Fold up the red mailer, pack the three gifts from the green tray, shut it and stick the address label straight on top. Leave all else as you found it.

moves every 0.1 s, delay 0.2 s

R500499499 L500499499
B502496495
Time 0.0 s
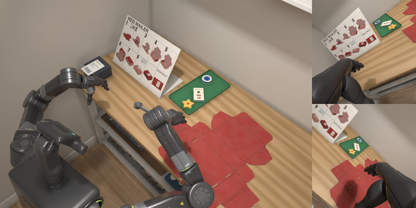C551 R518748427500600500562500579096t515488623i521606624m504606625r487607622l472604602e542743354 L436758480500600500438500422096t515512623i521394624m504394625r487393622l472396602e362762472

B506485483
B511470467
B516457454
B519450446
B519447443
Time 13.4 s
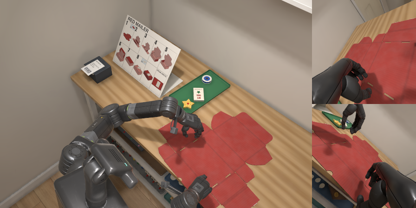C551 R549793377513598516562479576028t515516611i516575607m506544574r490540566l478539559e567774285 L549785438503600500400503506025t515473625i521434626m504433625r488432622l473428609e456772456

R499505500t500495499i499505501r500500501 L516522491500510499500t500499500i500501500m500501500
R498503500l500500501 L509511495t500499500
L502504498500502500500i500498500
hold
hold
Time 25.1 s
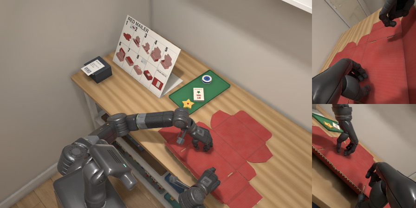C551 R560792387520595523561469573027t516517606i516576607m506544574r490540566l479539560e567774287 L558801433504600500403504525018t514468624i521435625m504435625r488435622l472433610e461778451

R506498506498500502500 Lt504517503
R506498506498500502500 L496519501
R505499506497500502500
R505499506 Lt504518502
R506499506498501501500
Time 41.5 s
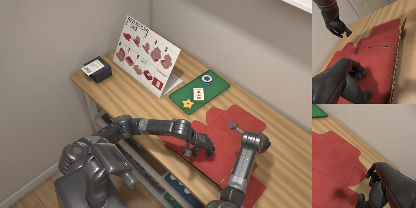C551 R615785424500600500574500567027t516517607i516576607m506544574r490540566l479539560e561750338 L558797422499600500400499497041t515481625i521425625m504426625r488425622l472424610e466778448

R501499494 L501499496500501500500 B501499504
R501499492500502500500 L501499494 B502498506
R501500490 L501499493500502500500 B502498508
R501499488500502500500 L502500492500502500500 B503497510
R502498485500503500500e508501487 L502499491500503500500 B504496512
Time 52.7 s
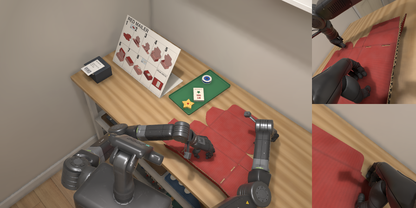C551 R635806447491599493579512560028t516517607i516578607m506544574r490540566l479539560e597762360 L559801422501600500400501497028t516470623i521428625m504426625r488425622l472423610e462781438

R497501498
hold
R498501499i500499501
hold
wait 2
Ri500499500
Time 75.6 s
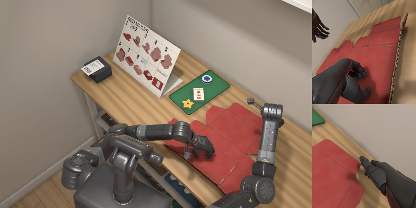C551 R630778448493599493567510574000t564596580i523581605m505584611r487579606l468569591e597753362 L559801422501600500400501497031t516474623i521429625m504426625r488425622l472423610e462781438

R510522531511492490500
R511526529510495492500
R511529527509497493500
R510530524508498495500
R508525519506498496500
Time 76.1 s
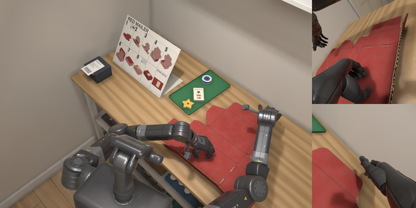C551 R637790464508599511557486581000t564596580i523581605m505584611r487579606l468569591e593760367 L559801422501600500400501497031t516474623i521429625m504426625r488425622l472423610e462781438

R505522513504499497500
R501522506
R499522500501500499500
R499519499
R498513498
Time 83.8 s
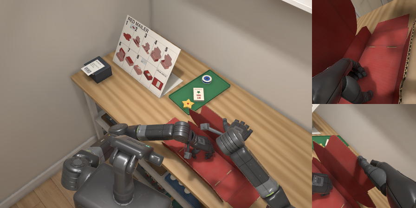C551 R580742409506599513554486583000t569592580i523582605m505584611r487578606l468569591e609738332 L558801422500600500400500497040t516483624i521429625m504426625r488425622l472423610e463781438

Rt479510497
Rt479510497i500483492 Lt499495499i500497500
Rt478511497
Rt478511497
Rt478510497 Lt500489499i500499500m500501500
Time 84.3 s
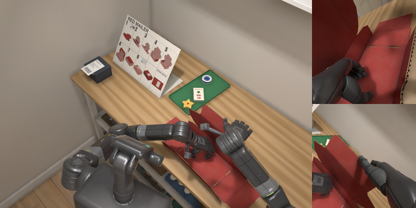C551 R579743409506599512554486583000t567594580i522580604m505584611r487578606l468569591e609738332 L558801422499600500400499497042t516485624i521429625m504426625r488425622l472423610e463781438

R498498502498504504500e499494503 Lt500484498i500502500m500502500
R498496503499506508500i501484493e499491499 Lt501477497i500505500m500504500
R498495503500507511500 Lt501475496i500506500
R497494503500507511500 Lt501480497i499504500
R498495503500506508500t478511494 Lt501493499i499498500m500499500
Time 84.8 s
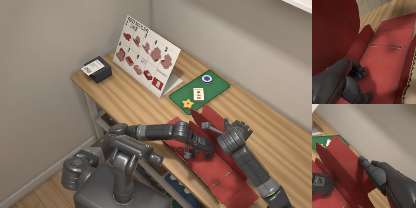C551 R579742409500599512557490582000t567594581i522578604m505584611r487578606l468569591e609736331 L558801422499600500400499497033t515479624i521432624m504429624r488425622l472423610e462780438

R498495503500504504500t478511494i501489494 Lt500505501i500492501m500495501
Rt477512493i501490495 Lt500508502i500490502
Ri501491495 Lt500509503i500491503m500495502
Rt476512493i501492496 Lt500508502i500492502
Rt476512493i501493496 Lt500508502m500496501
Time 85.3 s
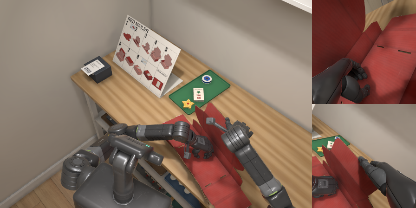C551 R578742409491599512561496579000t566594581i523576603m505584611r487578606l468569591e609736331 L558801422500600500400500497022t515469622i521435623m504430623r488425622l472423610e462781438

Rt476512492i501493497 Lt500509502i500492502
Ri501494497
Ri501495498 Lt500508502
Rt506497502 Lm500499501
Rt515493505i500502501 Li500494501
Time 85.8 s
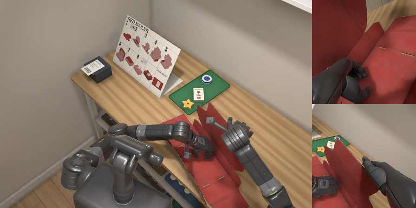C551 R578741410491599513562495578000t546605575i524571601m505584611r487578606l468569591e609736332 L558801422500600500400500497028t515473623i521432624m504427624r488425622l472423610e462781438

Rt516493505i500503502 L498510500
Rt511494503i500505502
Rt507496501i500506502
Ri500507502
Ri500506502
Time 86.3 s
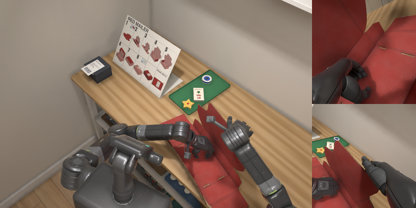C551 R578741410491599513562496578000t561597579i524575603m505584611r487578606l468569591e609736332 L558801422501600500400501497029t515473623i521431625m504427625r488425622l472423610e462781438

Ri500505502
hold
Ri499501500
hold
Ri499499499
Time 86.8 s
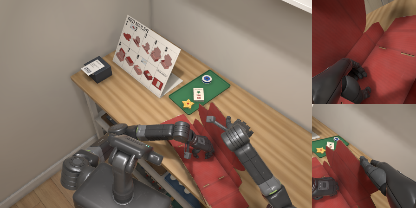C551 R578741410491599513563496578000t564596579i523583606m505584611r487578606l468569591e609736332 L558801422501600500400501497029t515473623i521431625m504427625r488425622l472423610e462781438

Ri500498500
Ri500497500
hold
Ri500497499
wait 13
Ri501500500
hold
hold
hold
hold
hold
Ri499499500
hold
hold
hold
hold
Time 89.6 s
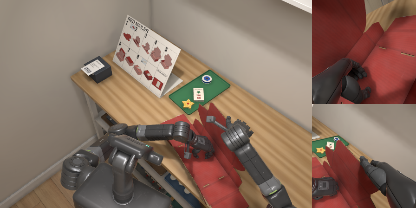C551 R578741410491599513563496578000t564596579i523581605m505584611r487578606l468569591e609736332 L558801422500600500400500497029t515473623i521431625m504427625r488425622l472423610e462780438

hold
hold
hold
hold
Ri501500500
hold
hold
hold
Ri499500500
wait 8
R506499504501501499500i501500500
R513500508501502499500
R519502511502503499500
R523503513502503498500i500499500
R525505514502502498500
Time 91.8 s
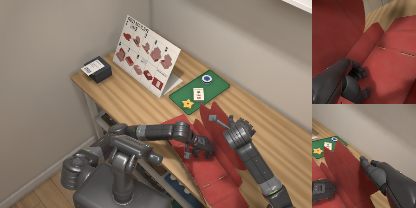C551 R582741412492599514564494577000t564596579i523581605m505584611r487578606l468569591e609736332 L558801422501600500400501497029t515473623i521430625m504427625r488425622l472423610e462780438

R525506514502502498500
R524508514503501498500e502504494
R523509514
R523511513502500498500
R523510512503501498500
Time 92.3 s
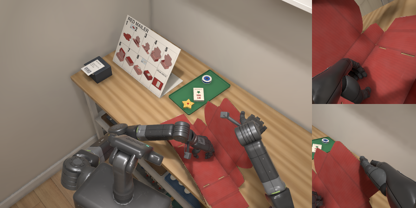C551 R595745419495598518566490574000t564596579i523580605m505584611r487578606l468569591e610739330 L558801422501600500400501497030t515473623i521430625m504427625r488425622l472423610e462781438

R522512512503501498500
R522514512
R522515513502500498500
R521516512502500498500
R520517511502501498500 L497510500
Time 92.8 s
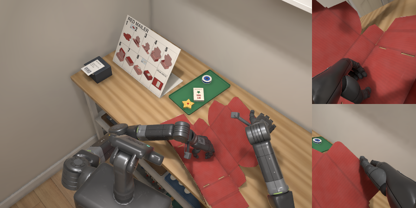C551 R609752426498598521566485574000t564596579i523580605m505584611r487578606l468569591e610744328 L558801422501600500400501497030t515473623i521430625m504427625r488425622l472423610e463781439

R519519510502501498500
R518520510502501498500
R517519509502500498500
R515516508502500498500
R511513507
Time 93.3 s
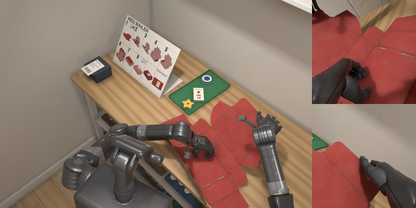C551 R620763432501597524566481573000t564596579i523580605m505584611r487578606l468569591e610748328 L558801422501600500400501497030t515473623i521430625m504427625r488425622l472423610e463781439

R505508504
R501502501501500499500
hold
Ri500501500
hold
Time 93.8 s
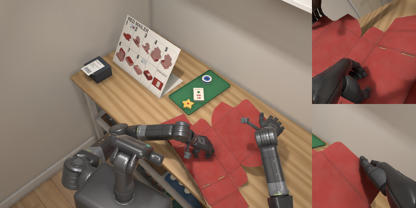C551 R623766433503596526566478572000t564596579i523580605m505584611r487578606l468569591e610750328 L558801422501600500400501497030t515473623i521430625m504427625r488425622l472423610e463781439

hold
L494500506t500509502i500493502m500496501r500497500l500498500
L490492513t500520503i500486503m500486502r500487501l500489499
L484489525t500527502i500472501m500476501r500476501l500478495
L479489532t500526499i500473498m500477500r500479500l500477493
L475492536t500519497m500481498r500485499
L473494538m500490499r500491499
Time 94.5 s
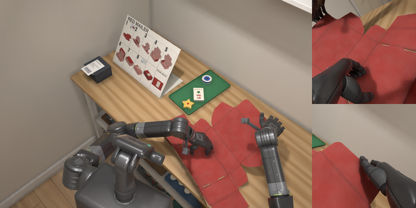C551 R623767434503597526566479572000t564596579i523581605m505584611r487578606l468569591e610750328 L555799428499600500400499497062t515491626i521414628m504414627r487413623l472412609e460780441

L474495539500500501500r500494499l500499500
L475495538
L475498539
L475502539500499500500
L475504538l500499499
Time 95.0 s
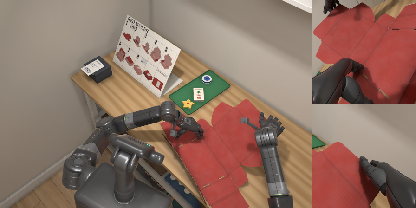C551 R623766434503596526566478572000t564596579i523581605m505584611r487578606l468569591e610750328 L542796449499600500400499497096t515510623i521399626m504395626r487395622l472397603e445777447

L476505537
L479505532e485494502
L483504525
L490501514
hold
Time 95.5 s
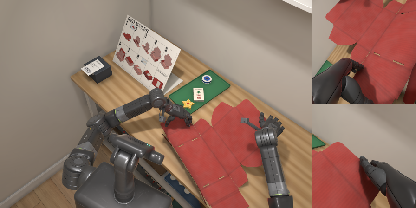C551 R623766434503596526566479572000t564596579i523581605m505584611r487578606l468569591e610750327 L531798467499600500400499496096t515510623i521399626m504395626r487395621l473400604e437776448

R499499500
hold
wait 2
R499498502 L498499500 B500501499
R499499504 L498499501 B499503497
R499499505500499500500 L498499502500499500500 B498504494
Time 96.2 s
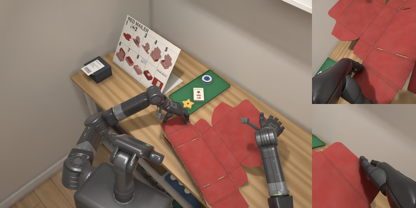C551 R623766434503596526566479572000t564596579i523581605m505584611r487578606l468569591e610750328 L529799470499600500400499496096t515510623i521398625m504395626r487395621l473400605e435775448

R499498506500498500500 L497499502500498500500 B498506493
R500498507500498500500 L497499501500498500500 B498507491
R499499510500498500500 L497500502500498500500 B497508490
R500499511500498500500 L497500503500497500500 B497509488
R500498512500497500500 L497499503500497500500 B497511487
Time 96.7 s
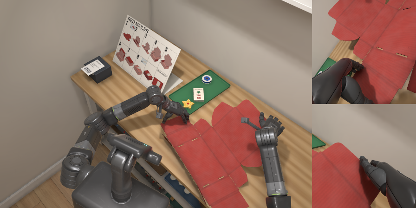C551 R623766434502597526566479572000t564596579i523581605m505584611r487578606l468569591e607750328 L529799471499600500400499496096t515510623i521398625m504395626r487395621l473400605e435775450

R500498513501497500500 L497499503500497500500 B496512485
R500499515501497500500 L497499504500497500500 B495512484
R501498515500497499500 L496498503500497499500 B495513483
R501498516500496499500 L496498503500496499500 B496514482
R500499517500496500500 L496500505500496500500 B496515481
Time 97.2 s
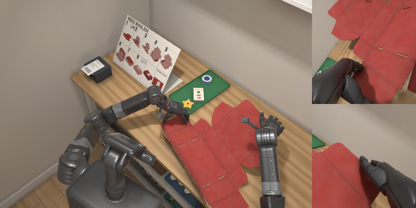C551 R623766434502596526566479572000t564596579i523581605m505584611r487578606l468569591e598750328 L529799470498600500400498496096t515510623i521398625m504395626r487395621l473400604e434775453

R501499519500496500500 L496500506500496500500 B495515480
R500498519501496500500e497496518 L496499505500496500500 B494515481
R501498518501496499500 L496498504500496500500 B494516480
R501498517500496499500 L495498504500496500500 B495516480
R501499519500496500500 L495499505500495500500 B495516479
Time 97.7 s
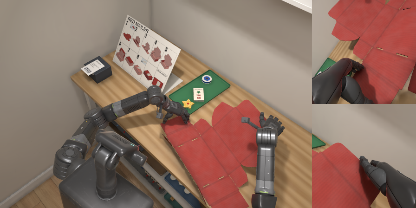C551 R623767434502597526566479572000t564596579i523581605m505584611r487578606l468569591e588749330 L529799470499600500400499496096t515510623i521398625m504395626r487395621l473400604e433775458

R501499520500496500500 L496500505500495500500 B495516480
R501498518500496500500 L497499504500496500500 B495516480
R500497517501496499500 L496499504500497500500 B495515481
R501498516501496499500 L496499504500496500500 B495515481
R501499516500496500500 L496499504500496500500 B495514482
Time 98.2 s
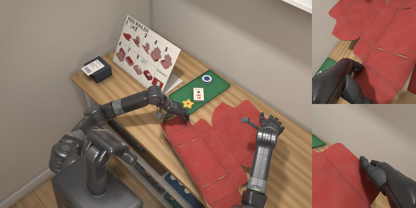C551 R623766434502597526566479572000t564596579i523581605m505584611r487578606l468569591e577747334 L529799471499600500400499496096t515510623i521398625m504395626r487395621l473399604e432775463

R500499516500497500500 L497499504500497500500 B496513483
R500499515500497500500 L497499504500497500500 B496512484
R501499513500497499500 L497499503500497500500 B496512485
R501498511 L497499502500497500500 B496511487
R500498510501498500500 L497499502500497500500 B497510488
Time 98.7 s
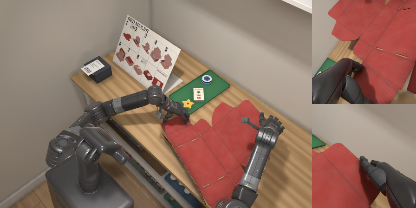C551 R624766434502597526566479572000t564596579i523581605m505584611r487578606l468569591e567746339 L529799471499600499400499496096t515510623i521398625m504395626r487395621l473399604e432775467

R500499509501498500500 L498499502 B497508490
R501500507500498500500 L499499502501498500500 B498507491
R500499505 L499499501 B498505493
R499498504500499499500 L499498500500499500500 B499504495
R499498502 B499503497
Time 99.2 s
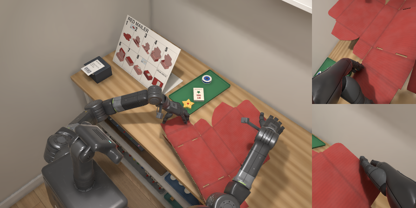C551 R624766434502597526566479572000t564596579i523581605m505584611r487578606l468569591e560744343 L529799471499600500400499496096t515510623i521398625m504395626r487395621l473399604e432775470

L499498500
hold
L499499499
hold
hold
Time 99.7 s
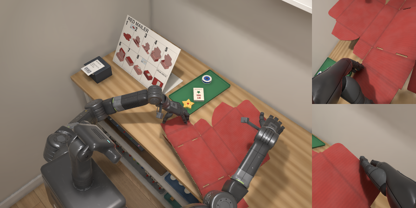C551 R623766434503597526566479572000t564596579i523581605m505584611r487578606l468569591e559744343 L529799471498600500400498496096t515510623i521398625m504395626r487395621l473399604e432775470

hold
L499503499500500498500
L499508499500500497500
L498510499501500497500
L499507499
L499508500500500500500
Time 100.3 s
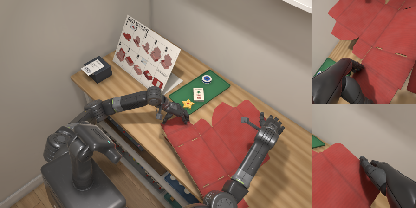C551 R623766434503597526566479572000t564596579i523581605m505584611r487578606l468569591e559744343 L529801470501600500400501496096t515510623i521398625m504396625r487395621l473398604e429777470

L499509500
L499510500
hold
L498511500
Lt501497501
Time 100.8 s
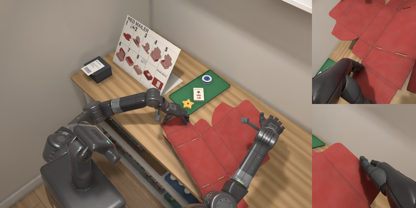C551 R623766434503596526566478572000t564596579i523581605m505584611r487578606l468569591e559744344 L529802470503600501400503496096t515512623i521398625m504397625r487395621l473398604e429778469

Lm499498500
Lt501496501
hold
Lm499497501
Lt501495501
R498497499 Lt501494501
R493493496
R488488493499501501500 L498512500m500497501
R483483490i500499500
R479479489499501502500 L499511500
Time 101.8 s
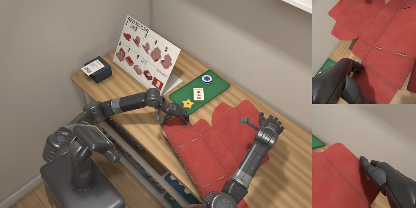C551 R622765433503596526566478572000t564596579i523581605m505584611r487578606l468569591e560744342 L529802470503600500400503496096t515511623i521398625m504396625r487395621l473398604e429778469

R478479488498501502500 Lt501495501
R478478488498501502500
R477479488498501502500
R476480488498500502500 Lm499497500
R475482487498500502500
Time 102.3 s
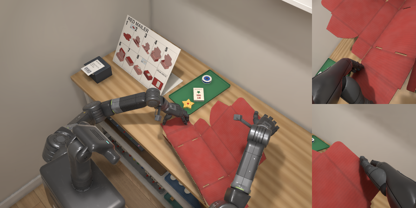C551 R612756427501597524568482571000t564596579i523580605m505584611r487578606l468569591e562742333 L529802470503600501400503496096t515511623i521398625m504396626r487395621l473398604e429778469

R475483487498501503500i499500499
R474485487497501503500e502491487
R474486487
R473488486498500502500
R473489486498501503500 Lm499498500
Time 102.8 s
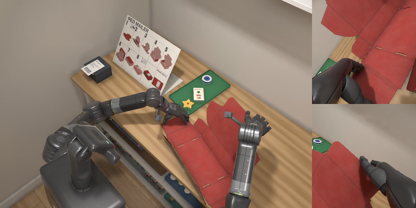C551 R597746420498598520570487570000t564596579i522580604m505584611r487578606l468569591e564738325 L529802470503600501400503496096t515511623i521398625m504395625r487395621l473398604e430778470

R472490486497501503500i501500500
R472492486
R471494486498500502500
R471496486498501502500i500499501
R472497487497501503500 Lm499498501
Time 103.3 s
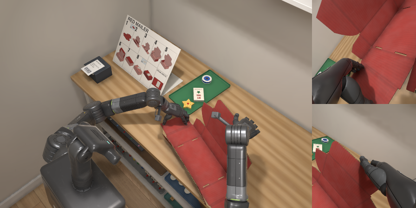C551 R583742412495598517571492570000t564596579i523581604m505584611r487578606l468569591e564737319 L529802470503600500400503496096t515511623i521398625m504395625r487395621l473398604e430778470

R472498487497501503500e499494492
R472499486497500503500
R472500485497500502500
R472504486497501503500
R472504486498501503500i500499499
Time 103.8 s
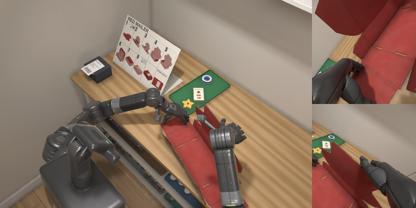C551 R569740406491599513573497569000t564596579i523581606m505584611r487578606l468569591e564735316 L529802470503600500400503496096t515510623i521398625m504396625r487395621l473398604e429777469

R473506486498501503500
R473508486497500502500
R473509487496500502500
R474510488496501502500
R478509490497501502500
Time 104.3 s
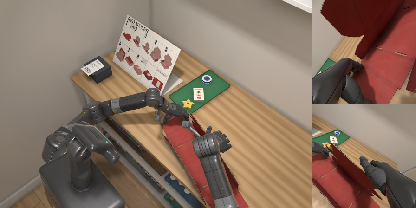C551 R555743398488599510574503567000t564596579i523580605m505584611r487578606l468569591e564736313 L529802470503600501400503496096t515510623i521398625m504396625r487395621l473398604e429778469

R485507493498500501500
R493503496
R498501499
hold
Lm499498500
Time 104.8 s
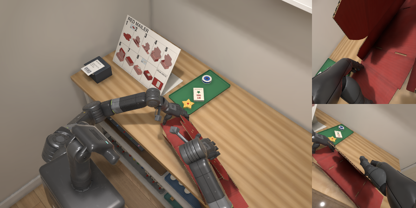C551 R545747393486599506574507566000t564596579i523580605m505584611r487578606l468569591e564736312 L529802470503600501400503496096t515510623i521398625m504395625r487395621l473398604e429777469

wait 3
Lt502496501
hold
R501500501
Ri501500500
hold
Ri500501501
hold
R497501499499500500500
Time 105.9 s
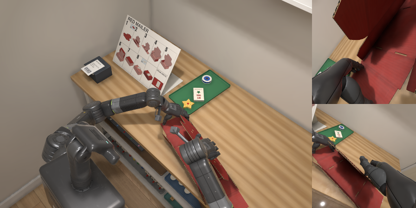C551 R545748393486599506574507567000t564596579i524580605m505584611r487578606l468569591e564736312 L529802470503600501400503496096t515511623i521398625m504396625r487395621l473398604e430777469

R492505496498500501500e500496498
R485509493498500501500e499491494
R479513490497501501500e499491494
R475516488496501501500i500499499
R475519488496501502500e499496499
R476522488496501502500e499494497
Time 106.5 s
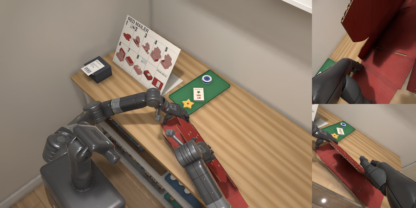C551 R538752390484599502575510566000t564596579i523581606m505584611r487578606l468569591e564734310 L529802470503600501400503496096t515511623i521398625m504396625r487395621l473398604e430778469

R478523489496501502500
R480522490496501502500 Lm500498501
R483520492497501502500
R488515495498501501500
R494508498
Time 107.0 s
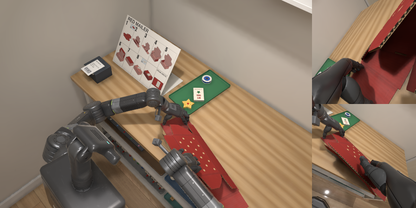C551 R527762384482598496576517563000t564596579i523580605m505584611r487578606l468569591e564733310 L529802470503600501400503496096t515511623i521398625m504396625r487395621l473398604e430778470

R498503500499500501500m500499501
R500500500
hold
hold
R499501500
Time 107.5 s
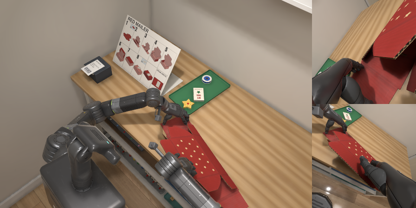C551 R524766383480598494576519562000t564596579i523580605m505584611r487578606l468569591e564735311 L529802470503600501400503496096t515511623i521398625m504396625r487395621l473398604e430778470

R498504500
R497505500499500500500
R497505499m501499499 Lm499497500
R497505499
R497505499
